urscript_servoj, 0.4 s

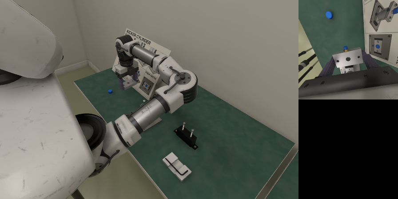R joints 7 107 -83 105 -72 92 2, 557 353 120, 0 0 -100, 99 14 0, 75. Torso joints 578. Base. Camera 231 -327 669, 42 62 -66, 83 -55 1
servoj([0.1204, 1.8738, -1.4463, 1.8368, -1.2506, 1.6086, 0.0302])
rq_move(80)
set_torso([0.578])
set_base([0.000, 0.000, 0.0000])

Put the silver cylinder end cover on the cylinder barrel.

servoj([0.1684, 1.8889, -1.3440, 1.8420, -1.2020, 1.6928, -0.2579])
rq_move(103)
